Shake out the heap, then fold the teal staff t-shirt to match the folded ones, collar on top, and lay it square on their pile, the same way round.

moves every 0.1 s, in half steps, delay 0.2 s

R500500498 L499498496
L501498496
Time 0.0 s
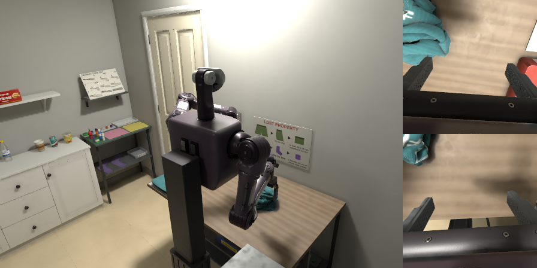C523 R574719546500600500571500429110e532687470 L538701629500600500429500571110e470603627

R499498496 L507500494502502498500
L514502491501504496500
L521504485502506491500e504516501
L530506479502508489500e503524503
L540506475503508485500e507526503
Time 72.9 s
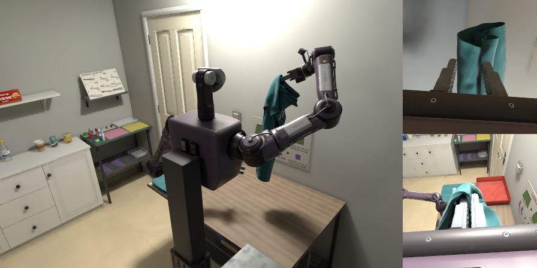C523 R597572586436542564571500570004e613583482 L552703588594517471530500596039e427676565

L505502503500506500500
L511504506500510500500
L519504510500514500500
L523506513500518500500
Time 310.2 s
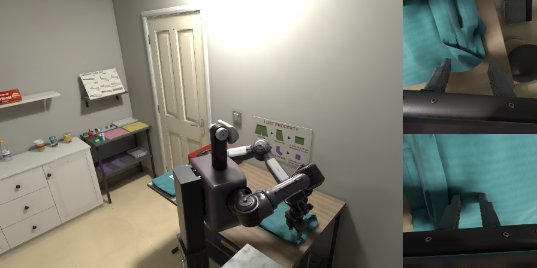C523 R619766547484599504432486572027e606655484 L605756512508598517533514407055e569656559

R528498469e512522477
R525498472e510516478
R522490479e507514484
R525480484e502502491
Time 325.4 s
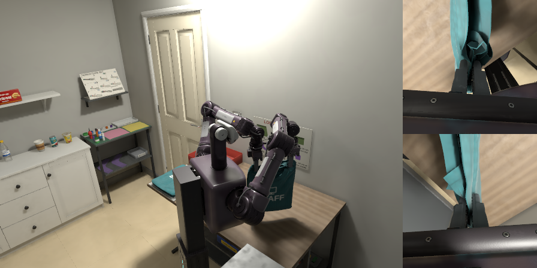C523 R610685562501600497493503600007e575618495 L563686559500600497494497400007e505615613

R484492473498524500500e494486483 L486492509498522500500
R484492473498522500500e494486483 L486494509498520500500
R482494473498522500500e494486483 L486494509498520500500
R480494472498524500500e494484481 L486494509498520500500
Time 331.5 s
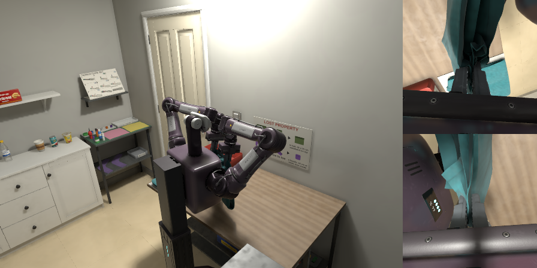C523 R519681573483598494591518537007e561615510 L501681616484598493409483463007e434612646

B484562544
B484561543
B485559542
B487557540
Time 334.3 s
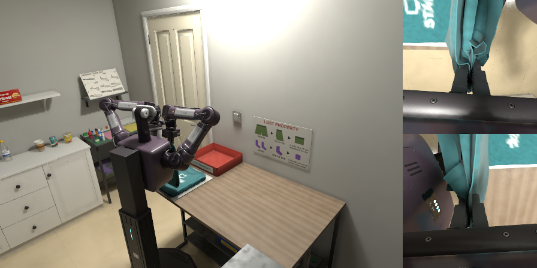C523 R439681632487598488572518567006e505615586 L407681666488598488428483432007e339612669

B476518500
B477518500
B486511501
hold
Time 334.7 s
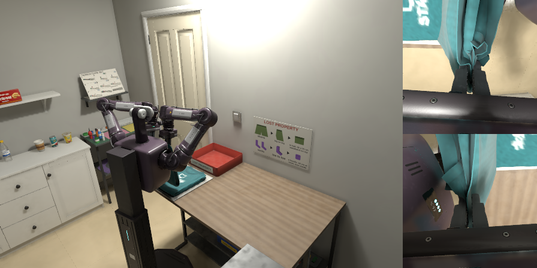C523 R431681629487598488572518567006e495615582 L398681662487598488428483432007e328612665

hold
hold
hold
hold
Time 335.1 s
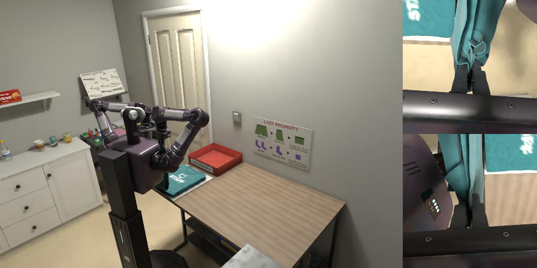C523 R428681628487598488572518567006e494615582 L396682662487598488429482432007e328611665

hold
hold
hold
hold
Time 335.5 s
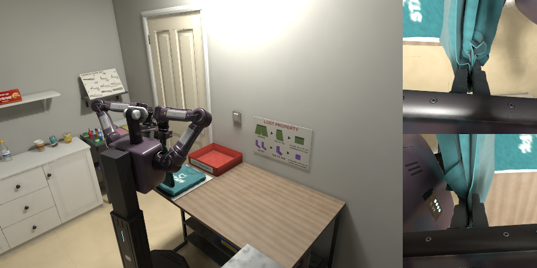C523 R427681628487598488572518567006e494615582 L395681661488599488429483432007e327612665

hold
hold
hold
hold
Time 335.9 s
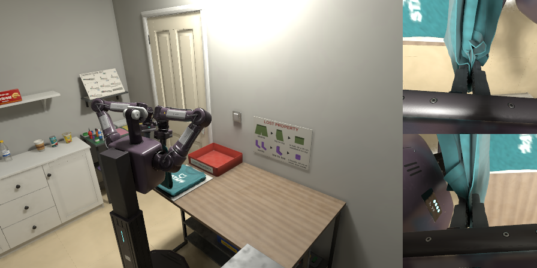C523 R428681628487598488572518567006e494615582 L396682662487598488429483432007e327612665

hold
hold
hold
hold
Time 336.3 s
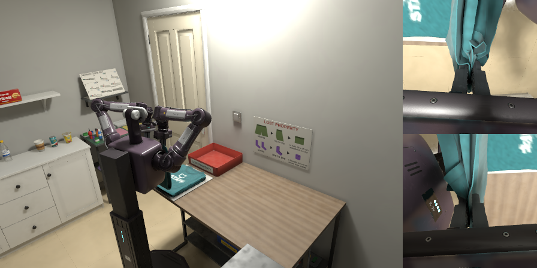C523 R428681628487598488572518567006e494615582 L395681662488598488429483432007e327612665

hold
hold
hold
hold
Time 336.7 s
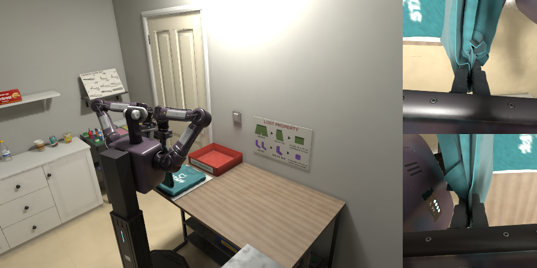C523 R428681628487598488572518567006e494615582 L395681662488598488429483432007e327612665

hold
hold
R499502496 L499502496
R501506494498498500500 L498506492498498502500
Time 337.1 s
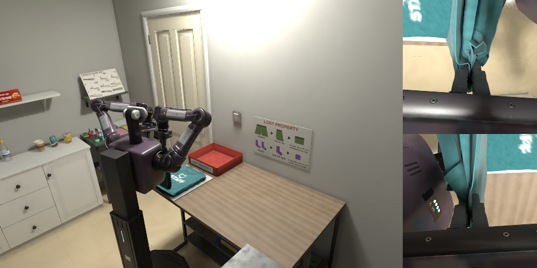C523 R428681628487598488572518567006e494615582 L395681662488598488429483432007e327612665

R503512493498496502500 L500510490
R505518493497496505500 L502516489497496503500
R507524492495496505500 L502522491497496505500
R507528494495498505500 L503528493495498505500
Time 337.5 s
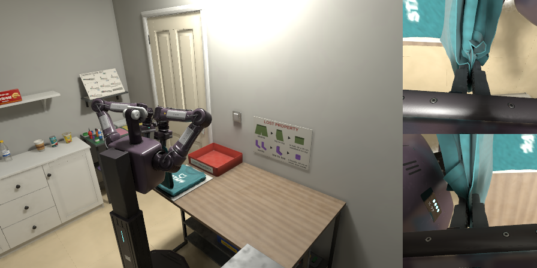C523 R428683628486598487570519568006e496617583 L395684661486598487430481432007e328613667

R509532502497498505500 L508532500495498505500
R512536510497498503500 L512536510497498505500
R517534515497500503500 L515534515497500505500
R520528516497500503500 L518528519497500503500
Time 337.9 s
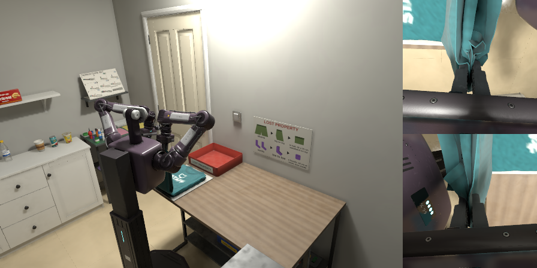C523 R430690628482597483568524569006e499621586 L397690661483597483432476431007e332614672

R523524520498500502500 L523524520
R523522522498500502500e500504508 L525522521498500502500
R523520522e498502509 L526520525
R526520525498500502500e498504511 L526518525498500502500
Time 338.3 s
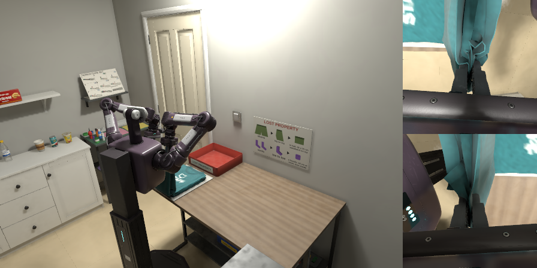C523 R435697633480596480568528568006e500623588 L402697665481596480432472432007e340615676

R526520525498502502500 L524520526
R523520524 L524520526498502502500
R523520524498500500500 L524520526
R523520524498500502500 L525520523498500500500
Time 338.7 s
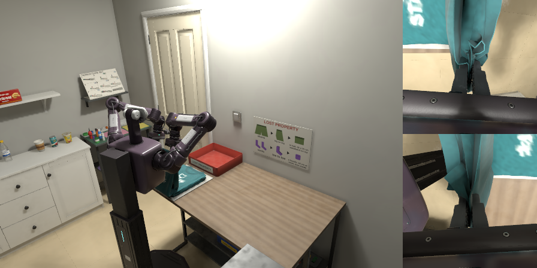C523 R441702639478595479568530567006e500624590 L407702672479595479433470432007e349615678

R523520524498500502500 L525520523498500502500
R523520524 L523520524
R523522522498502500500 L523522524e542504503
R523522522 L523522524498500500500
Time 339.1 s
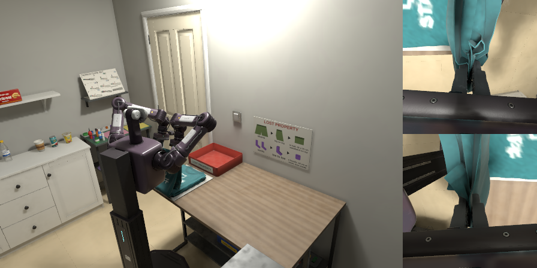C523 R446707645477595477567532567006e500626594 L413707678477595478433468433007e357617680

R523522522500500502500 L523522522
R521524522 L523524522
R521526522 L521526522500500502500
R521526520500500500500 L521524522
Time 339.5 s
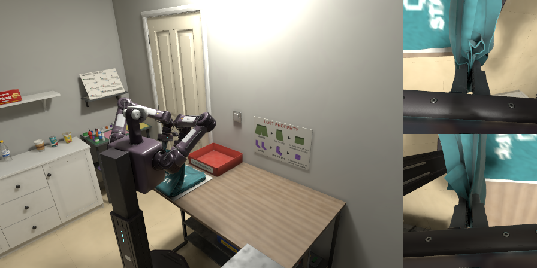C523 R452712650476594477567534566006e500628598 L419712683476594477433467434007e365619681

R520524518e490506521 L521524520
R518520517500500500500 L516522517500500500500
R513516514 L513518514
R510514510500500500500 L510514510
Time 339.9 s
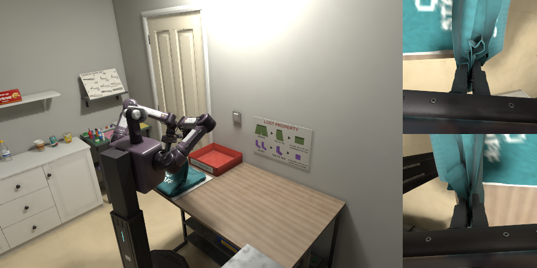C523 R457718655475594476567534566006e499630601 L424718688475594476433466434007e373622682

R507510505 L505508505
R502504502 L502504502
R500500500 L500502500
hold
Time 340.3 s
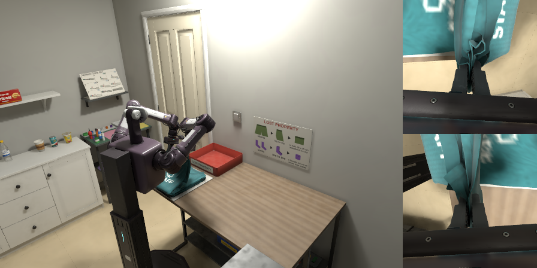C523 R459721657475594476567534566006e498631603 L426721691475594476433466434007e375624683

hold
hold
hold
L498498498
R498500498
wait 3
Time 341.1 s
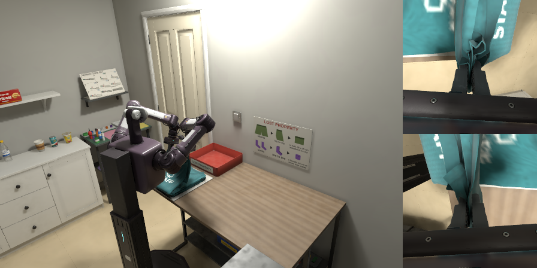C523 R459721658475594476567534566006e498631603 L426721691475594476433466434007e375624683

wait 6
R500500500 L500500500
R502502502 L500502502
R505506505 L505506505
R508510509 L510510508
R513514512 L513514514
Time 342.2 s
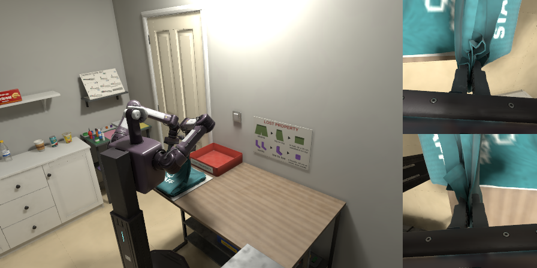C523 R459722659475594477567534566006e498631604 L427722692475594476433466434007e376625683

R517518515 L515518515498502500500
R518520517 L516522519
R518522519 L518524519e529534512
R518524519 L518524519
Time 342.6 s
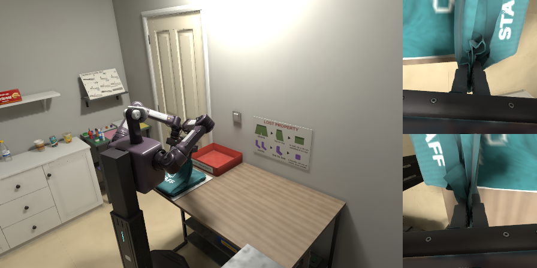C523 R463726662475594476567534565006e497633607 L431726696475594476432465435007e382628683

R518526519 L516526517
R518526517 L516526517
R517526515 L516526517
R515526515 L517526515
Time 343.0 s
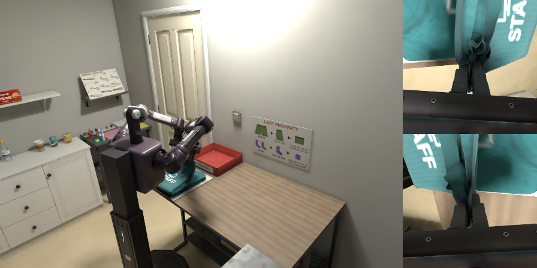C523 R468732667475594476567534566006e496637611 L435732700475594476432465435007e388634685

R516528517 L515528515
R515528515 L514528516
R515530515500500500500 L515530515e525544503
R515530513 L513530514e526550505
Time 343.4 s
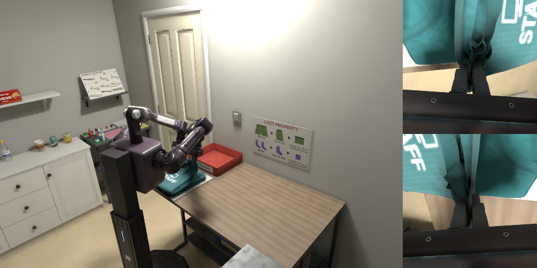C523 R472738671475594476567534566006e495641616 L439739704475594476432465435007e394640684

R513530512e495534524 L511532512e528540496
R510530508e498540521 L510530510e527532494
R508528507e498538519 L509526506
R505522505e494528518 L507522505
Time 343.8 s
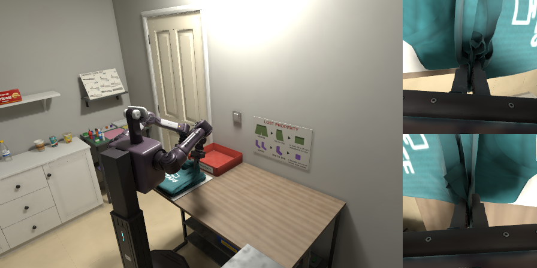C523 R475746674475594476567535565006e495647619 L442746708475594476432465435007e398648685

R505518503 L503518503
R502512502 L500512500
R500506500 L498506500
hold
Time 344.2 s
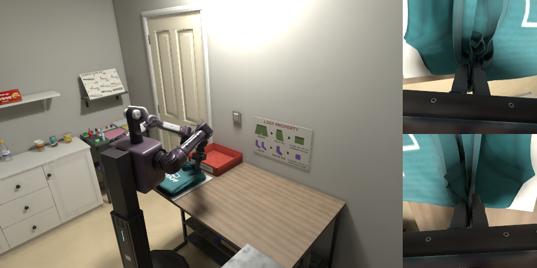C523 R476750675475594476567535565006e495651621 L444750709475594476432465435007e401652684

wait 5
L495500497
hold
hold
hold
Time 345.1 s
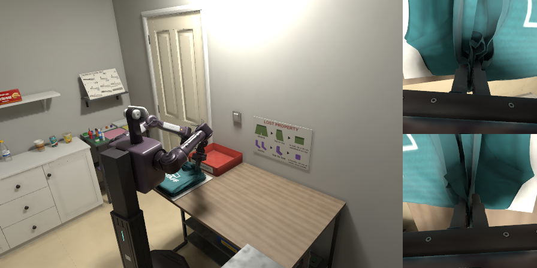C523 R476750675475594476567534565006e494651621 L444751709475594476432465435007e401652684

hold
R499500496
R500502498 L498500498
R502504498 L500504498
R502506498498502500500 L502506500
R503508497 L504508499500502500500
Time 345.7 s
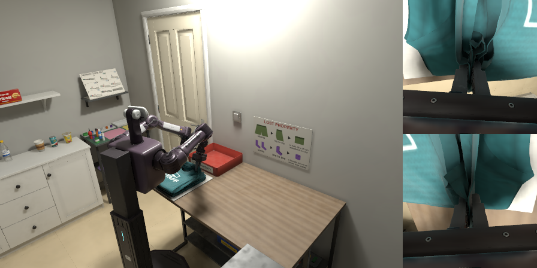C523 R476751675475594476567534565006e494652621 L444751709475594476432465435007e401653684

R503510495498502500500 L506508499e519530492
R503508495 L504508499e521538492
R502506498 L502506500e520536490
R502504498 L500504498500502500500
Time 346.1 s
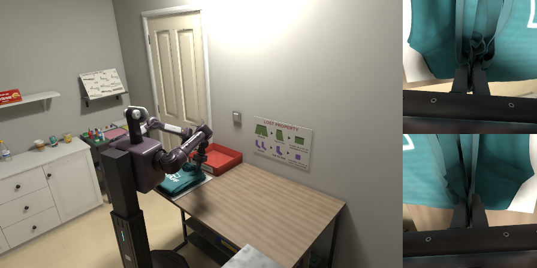C523 R478753675474593475568536564006e494653622 L446753709475594476432465436007e404657683

R500502498500502500500 L497502497
L497500497
L497500497
hold
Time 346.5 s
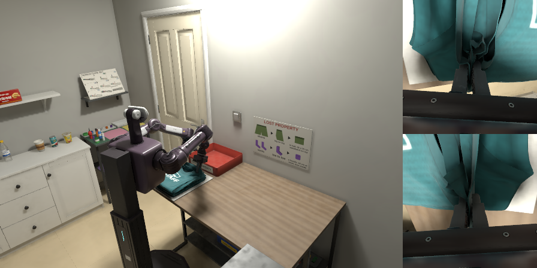C523 R478754675474593475569536563006e495654622 L446754710474594476431465436007e405659683

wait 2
R500500498500500500525 L495500497500500500524
L498500498e514526491
R502500500 L501500504e525544482
R505500503 L503500503e530550477
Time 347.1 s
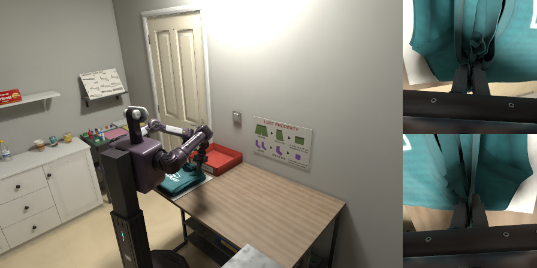C523 R478754675474593476569536563006e495654622 L446754710474594476431465437007e406661682

R508500507502498500500 L502500502502500500500e522536479
R508498509503500497500 L502500502503500497500e512524491
R508496509505500495500 L505496505505500495500e503508497
R510496508505500493500 L506496509505498495500e502498500
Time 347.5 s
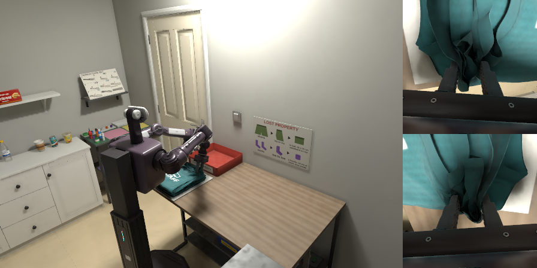C523 R480754677475594477569535564031e494654623 L449754712475594477431466436031e409668680

R512496510505500493500e497514507 L506496509505500495500e498492502
R513496512507500492500 L508496509507500492500e493498506
R515498511507500494500 L510496510507500492500e495496507
R513496514507500494500 L510496510507500492500
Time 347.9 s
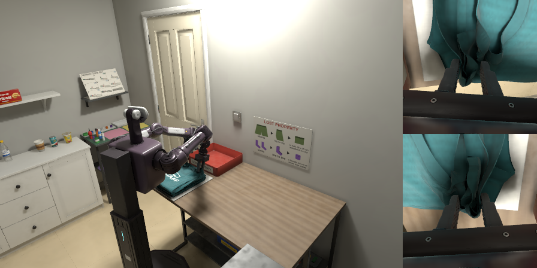C523 R483754680480596481571528565031e494655623 L451754715480596481430472435031e408666681

R513494514507500492500 L508494510507500492500
R511490512507500492500 L508492510507500492500
R510486510507500492500 L508488510507500492500e495488503
R510482508507500492500 L506482507507500494500e493478504
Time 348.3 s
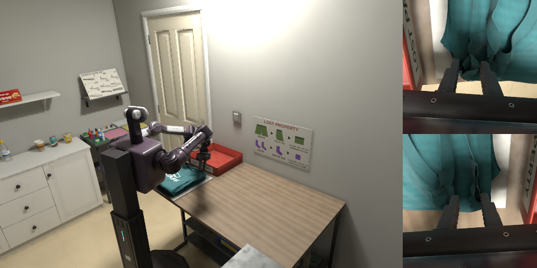C523 R486753683484598485572521566031e494654622 L455753718485598486428479434031e406664683

R505474505505500493500 L502472502507500494500
R502464502507500492500 L500464498507500492500
R497454495507500494500 L493456497507500492500
R492448491507500494500 L490448492505500493500
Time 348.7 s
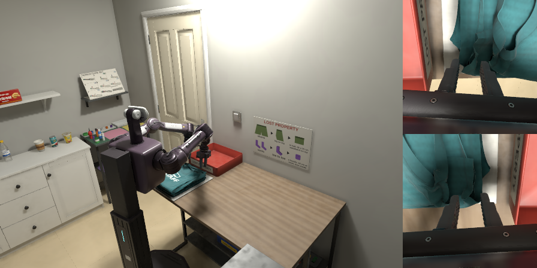C523 R488747685490599490573514567031e495650620 L456747719490599491427486433031e401657685

R487442488505500493500 L486440484505500493500
R484438483505500493500 L482438481507498492500
R480438482507500494500 L477440480507500494500
R479444480507500492500e495458477 L477444480505500495500
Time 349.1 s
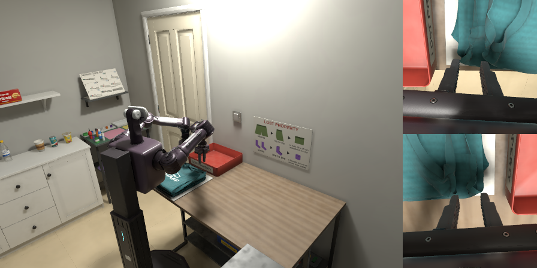C523 R486735683495600495573507568031e497642614 L454735717495600495427494432031e390646690

R482454481505500493500e490462482 L482452481505500493500
R485464485505500495500e495476485 L485464485505500493500
R490476490 L490478492
R495488495 L495488495e503488493
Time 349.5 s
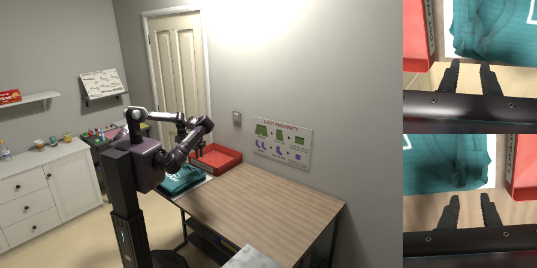C523 R482724679500600500573500568031e497634608 L450724713500600500427500432031e379639691

R499496496 L499494496
R499498496
hold
hold
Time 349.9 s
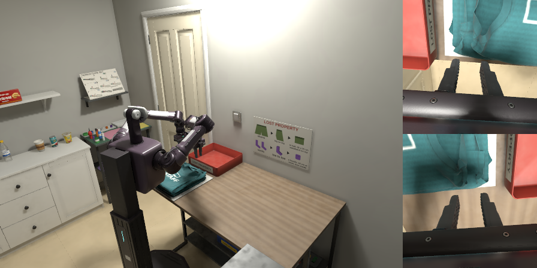C523 R482723679500600500573500568031e497633607 L450723713500600500427500432031e379637691

hold
hold
R495502497500500498476 L495502495502500500477
R491506494502500498500 L494506489
R484510491503500497500 L490510484503500497500
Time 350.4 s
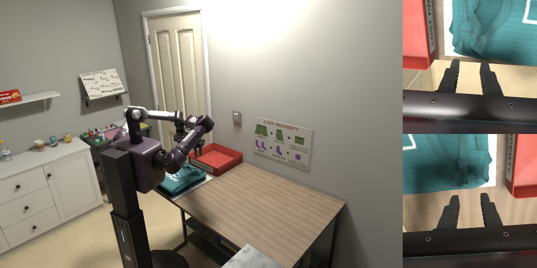C523 R482723679500600500573500568031e497633607 L450723713501600500427500432031e378637691

R479514488505500497500 L485514479503500495500
R475522487505498495500 L482520475505500495500
R473526487505498495500 L484526473505498495500
R473526487505500495500 L486528472505498495500
